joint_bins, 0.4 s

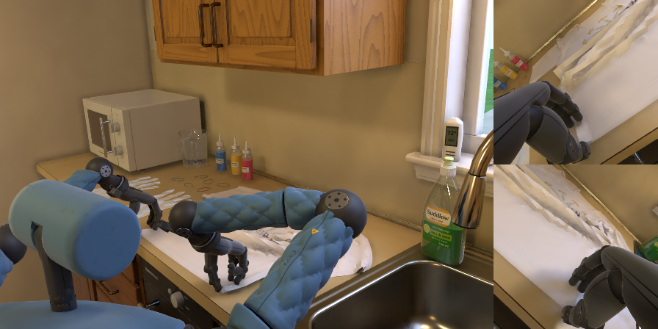R joints 144 39 -102 131 89 -102 121, 482 -187 935, 0 0 -100, 81 -59 0, 31, tips 17 23 123, 26 71 125, 6 71 125, -13 40 67. L joints 110 16 -68 50 85 -74 -12, 759 98 937, 0 0 -100, -71 70 0, 31, tips 17 -22 123, 26 -70 125, 6 -71 124, -15 -71 121. Torso joints 160. Camera -446 -391 1499, 94 14 -29, 14 -99 -5

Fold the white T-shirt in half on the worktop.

127 128 127 129 127 128 130 82 128 128 128 128 128 128 128 128 128 128 128 128 127 129 128 130 128 129 129 82 128 128 128 128 128 128 128 128 128 128 128 128 128
